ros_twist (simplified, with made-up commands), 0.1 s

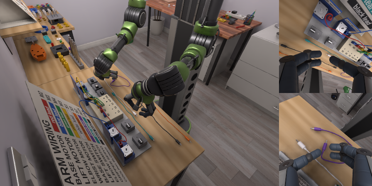R 375 -156 845, -58 -26 -77, -67 69 27, 18, tips 0 -18 129, 12 17 130, -12 17 130. L 463 258 978, 7 -16 -98, 48 -86 18, 17, tips 0 18 130, 12 -17 130, -12 -16 130. Base. Camera 722 606 1502, -43 -57 -70, -81 59 2

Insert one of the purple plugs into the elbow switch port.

right_twist: {linear: {x: -0.047, y: -0.013, z: -0.086}, angular: {x: 0.19, y: -0.29, z: -0.18}}
right_gripper: {position: 0.018}
right_thumb: {thumb_x: 0.000, thumb_y: 0.000, thumb_z: 0.000}
right_index: {index_x: 0.000, index_y: 0.000, index_z: 0.000}
right_middle: {middle_x: 0.000, middle_y: 0.000, middle_z: 0.000}
left_twist: {linear: {x: 0.000, y: 0.000, z: 0.000}, angular: {x: 0.00, y: 0.00, z: 0.00}}
left_gripper: {position: 0.018}
left_thumb: {thumb_x: 0.000, thumb_y: 0.000, thumb_z: 0.000}
left_index: {index_x: 0.000, index_y: 0.000, index_z: 0.000}
left_middle: {middle_x: 0.000, middle_y: 0.000, middle_z: 0.000}
cmd_vel: {linear: {x: 0.000, y: 0.000}, angular: {z: 0.00}}
